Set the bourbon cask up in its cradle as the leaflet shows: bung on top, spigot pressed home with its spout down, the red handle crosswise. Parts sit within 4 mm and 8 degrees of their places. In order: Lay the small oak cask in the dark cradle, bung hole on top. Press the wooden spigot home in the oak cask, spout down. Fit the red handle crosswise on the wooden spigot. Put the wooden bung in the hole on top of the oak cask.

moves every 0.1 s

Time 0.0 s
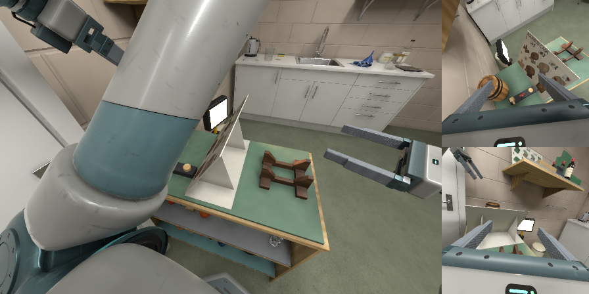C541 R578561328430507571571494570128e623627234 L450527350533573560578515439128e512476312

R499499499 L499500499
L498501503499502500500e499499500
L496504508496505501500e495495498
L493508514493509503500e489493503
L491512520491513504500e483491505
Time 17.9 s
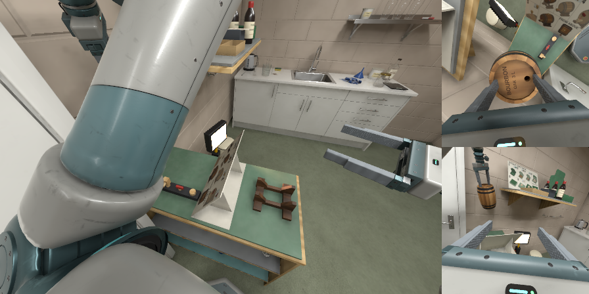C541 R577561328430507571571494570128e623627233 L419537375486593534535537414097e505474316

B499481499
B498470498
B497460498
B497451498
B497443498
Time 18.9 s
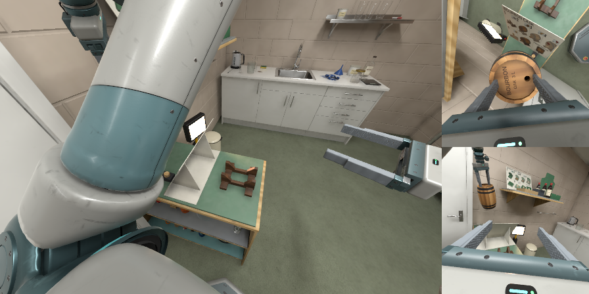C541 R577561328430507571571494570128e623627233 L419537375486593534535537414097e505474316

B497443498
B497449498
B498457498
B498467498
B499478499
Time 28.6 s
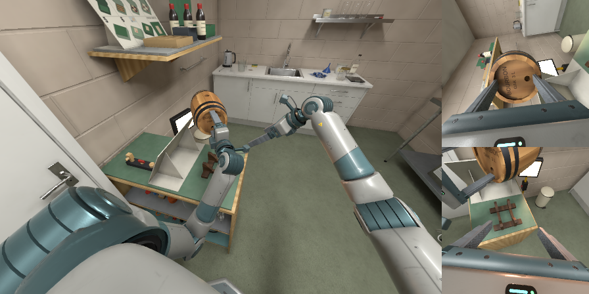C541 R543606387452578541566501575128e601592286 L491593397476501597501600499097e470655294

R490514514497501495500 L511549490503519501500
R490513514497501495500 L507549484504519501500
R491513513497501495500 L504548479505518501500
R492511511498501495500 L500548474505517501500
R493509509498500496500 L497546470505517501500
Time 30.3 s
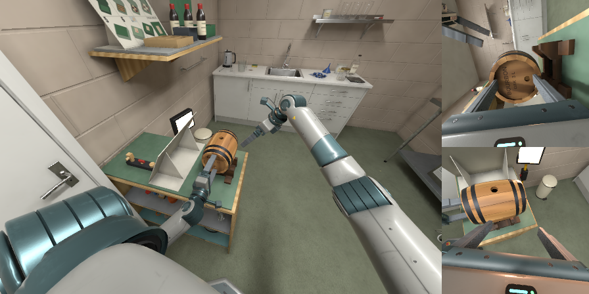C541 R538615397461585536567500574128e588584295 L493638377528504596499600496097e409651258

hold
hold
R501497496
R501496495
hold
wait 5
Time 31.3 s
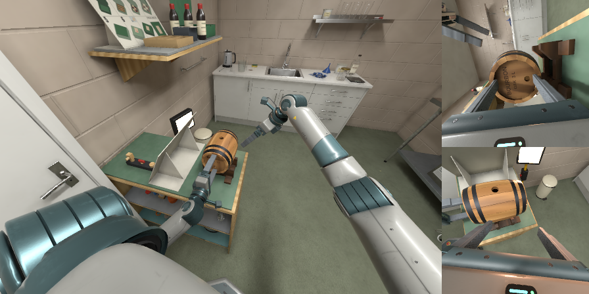C541 R538615397461585536567500574128e589584295 L493638377528504596499600496097e409651258

hold
L499500501508499498500
L499509502509499498500
L499516502509498498500
L499517501
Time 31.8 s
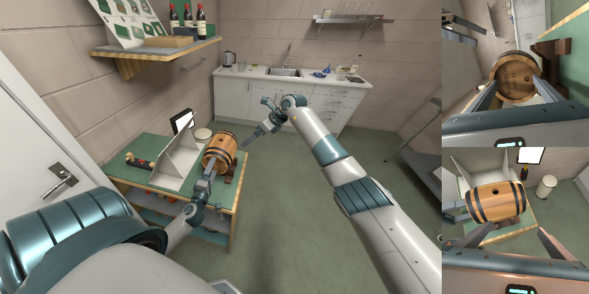C541 R538615397461585536567500574128e589584295 L492643378527499596500600501097e414652253

L500514500506499498500
L499511500
L500507499e525505484
Re495501501 L500505499503499499500e520504488
L501501498502499499500
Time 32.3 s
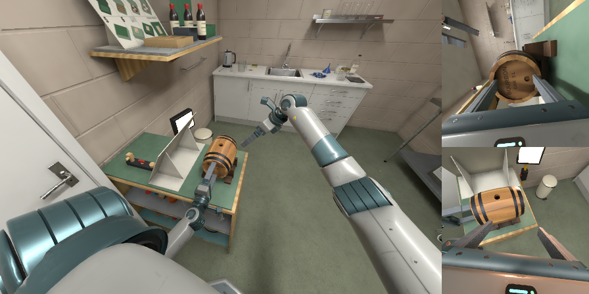C541 R538615397461585536567500574128e588584295 L492651378527499596500600501097e420653247

L500497497502499500500
L501495497502500499500
hold
L501496498
hold
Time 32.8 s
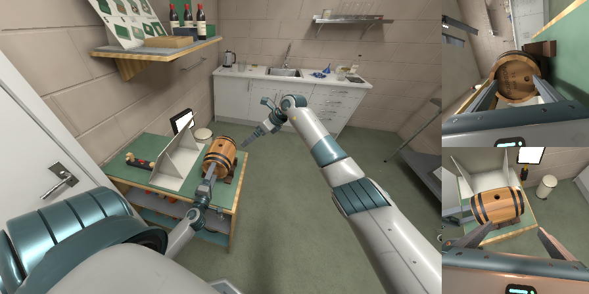C541 R538615397461585536567500574128e588585295 L492651378526500597500600500097e421654247

L501496498502501500500
hold
hold
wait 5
L501496498502501500490
L501496498502501500490
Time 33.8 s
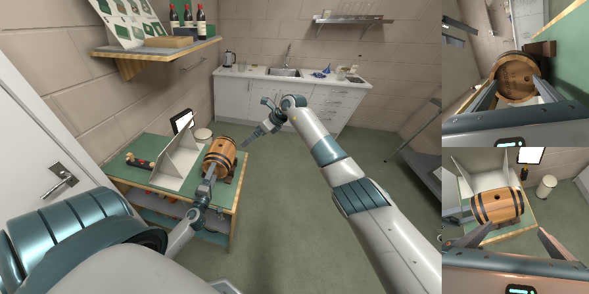C541 R538615397461585536567500574128e588585295 L492651378526500597500600500097e420654247

L501496498502501500490
L499499499501500500491
L500499499
hold
L499499494
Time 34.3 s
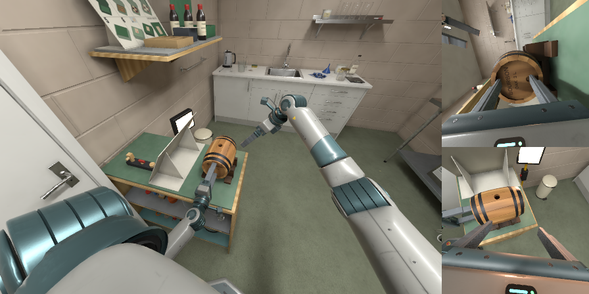C541 R538615397461585536567500574128e588585296 L493650378527499596500600502078e421654247

L496499484
L493498474501500501500
L492496469504499504500e506493462
L492495470508499509500e510493462
L494493476511499513500e505493473
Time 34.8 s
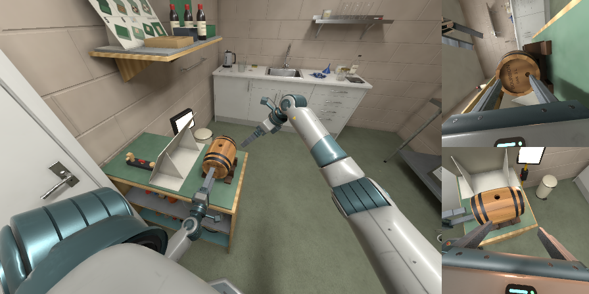C541 R538615397461585536567500574128e588585296 L490650368526496596495600506078e422651234

L495491482513499516500e491493490
L496490485513500517500e478493503
L496490486513501518500e470492510
L497491485513503518500e466490513
L497490486514504518485
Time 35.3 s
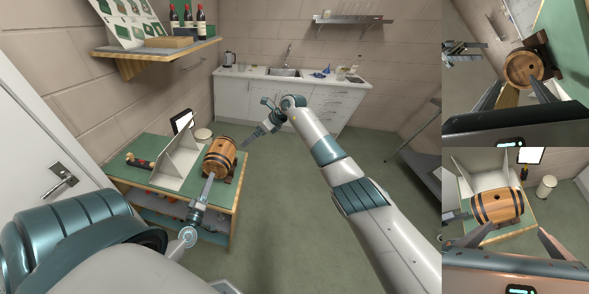C541 R538615397461585536567500574128e588585296 L488646361529484594469592525078e412647233

L498491485513506517500
L497490487513508516486
L498491487513509516500
L498491487513510515500
L498491487513511514500
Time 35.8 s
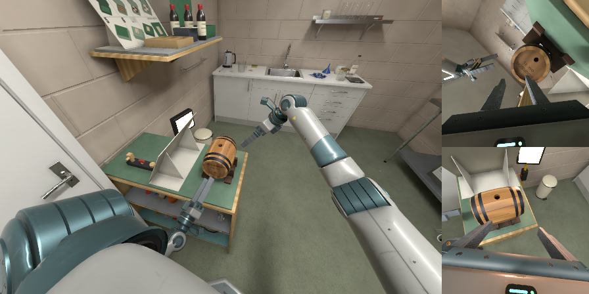C541 R538615397461585536567500574128e588585296 L486642355546475586451574547056e393639243

L498491487513513513500
L498491488513514512500
L498492489513515511500
L498492488513516510500
R501500496 L498492488513516509500
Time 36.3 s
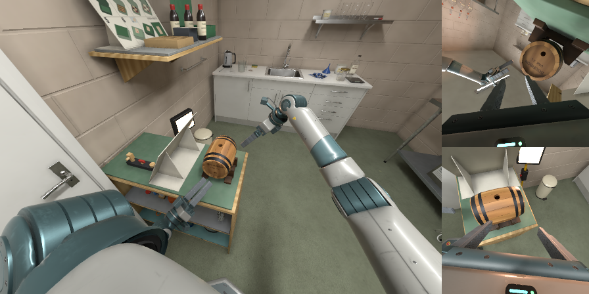C541 R538615397461585536567500574128e588585296 L485639350568471567452552571056e374625263

R501505492502501502500 L498492488513517507500
R503508486502502504500 L497492489513517506500
R508509479 L497492489512518505500
R511506476500501502500 L497493490511516504500
R510502479498501500500 L498495492508513502500
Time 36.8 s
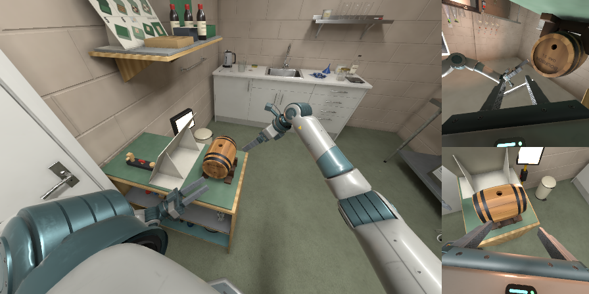C541 R540618391459583538569501573128e594593290 L484636346585468541470533589056e365610285

R507499486498500499500 L498496494505508501500
R503498492 L499497497503504500500
R501498496
hold
hold
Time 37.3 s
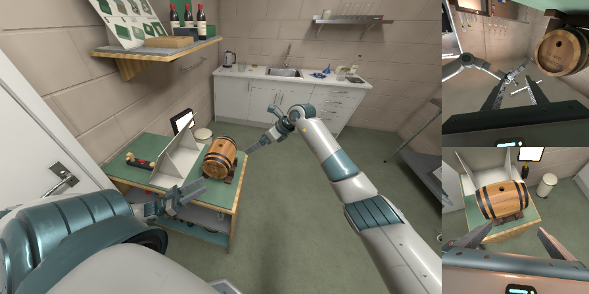C541 R542618388460584537569501573128e597593289 L484635345588466533476528593056e364607290

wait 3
R500499499
hold
R500499499
hold
hold
B500500502
B502500511
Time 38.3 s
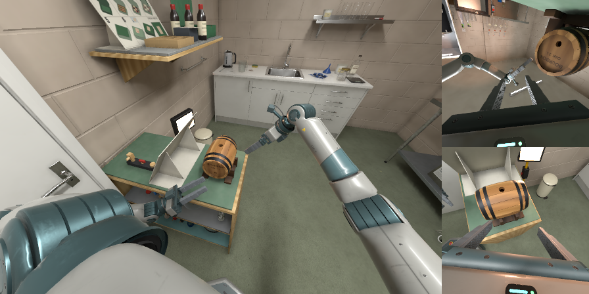C541 R542618388460584537569501573128e596593288 L483635345588466533476528593056e364607291

B505499524
B508499538
B510499550
B512499561
B514499568
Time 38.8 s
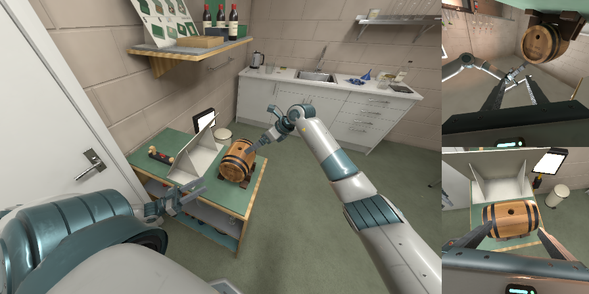C541 R542618388460584536569501573128e596593289 L483635345588466533476528593056e364607290

B514499572
B514499572
B514499570
B513499565
B511499558
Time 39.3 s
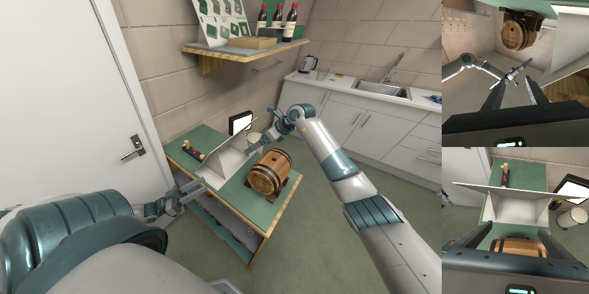C541 R542618388460584536569501573128e596593289 L483635344588466533476528593056e364607290

B509499547
B507499534
B504500520
hold
hold
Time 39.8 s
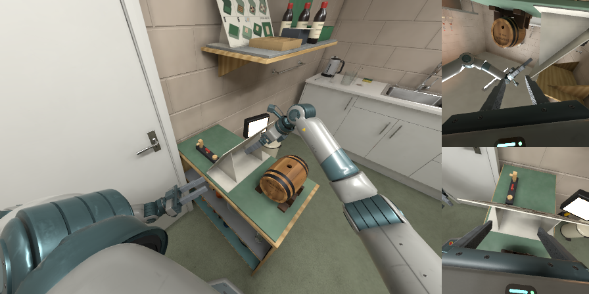C541 R542618388460584536569501573128e596593289 L484635344588466533476528593056e364607290

hold
hold
hold
L501500503503502503500
L501500507507503506500
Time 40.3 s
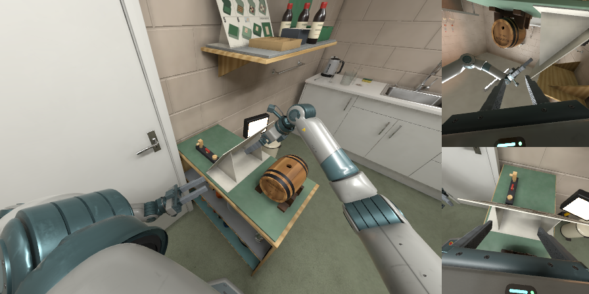C541 R542618388460584536569501573128e596593289 L484635345589467531477526594056e364606291

L501500513511505510500
L501501516513506512500
L502501518515508514500
L501501517515508514500
L501500517516508514500
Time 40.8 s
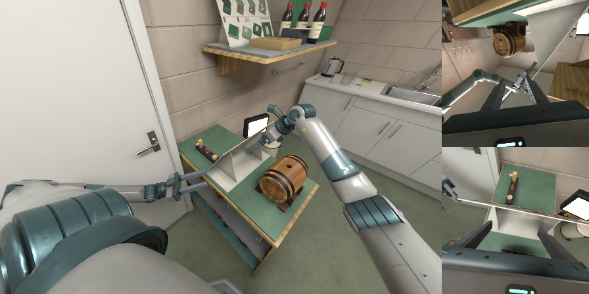C541 R542618388460584536569501573128e596593289 L484636353597480515485501599056e364597304

L500500516516507514500
L499500516516508514500
L499499516516508513500
L498499516516508513500
L498499515516508513500
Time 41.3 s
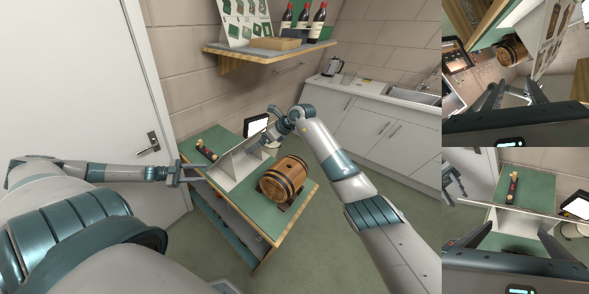C541 R542618388460584536569501573128e596593288 L484637361600499500500474597056e365585317

L498498515516508513500
L497497516516508513500
L497497515516509512500
L496498515516509512500
L496499515516510512500
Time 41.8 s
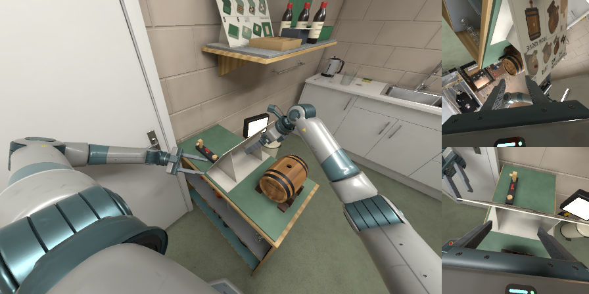C541 R542618388460584537569501573128e596593288 L482636368598518490517455587056e367575325

L495498516516510512500
L495498516516510511500
L495498517516510511500
L496498517516511510500
L495499518516511510500
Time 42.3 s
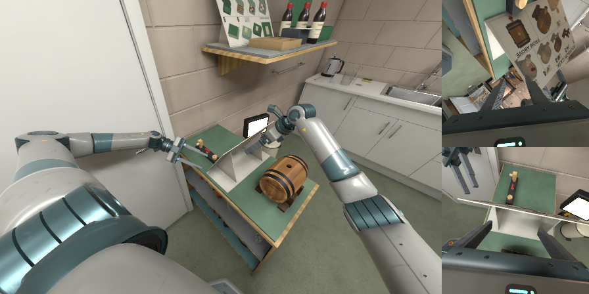C541 R542618388460584537569501573128e596593288 L480636377590540480542439567056e370573329

L495500518516512510500
L495500519517512510500
L496501520516512509500
L496501521516512509500
L495502522516512509500
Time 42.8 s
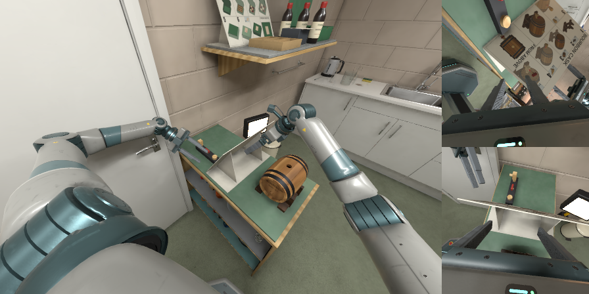C541 R542618387460584537569501573128e596593288 L478637387578558476562432540056e376577334

L495502522516513509500
L495503523516513509500
L496504524515513508500
L495505525515514509500
L495506526515514509500
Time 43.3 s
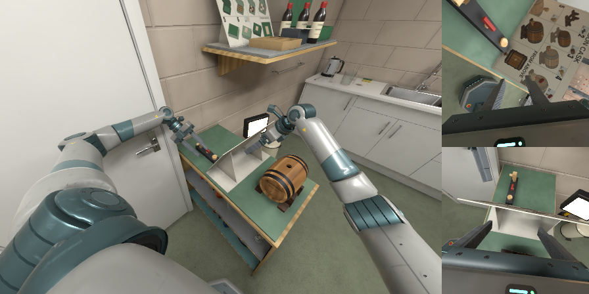C541 R542618387460584537569501573128e596593288 L475639398564573477576436509056e384583341

L495506528515514509500
L496507528515514509500
L495507529515514509500
L495508530514514510500
L495509531514514510500
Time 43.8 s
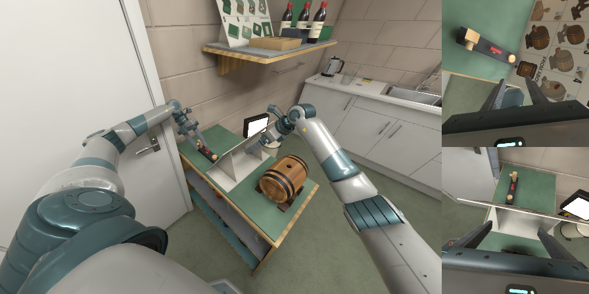C541 R542618387460584537569501573128e596593288 L473643412548586482583449477056e396586349

L495509531514515511500
L495510532513515511500
L494510532513515512500
L494511533512514512500
L493510533511514513500
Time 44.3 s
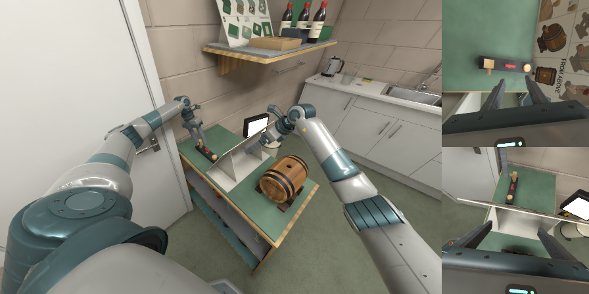C541 R542618387460584537569501573128e596593288 L470648426531594489581467452056e410585357

L493511533511515513500
L493511533510515514500
L493511532509514514500
L493510530509513514500
L494507524507510511500
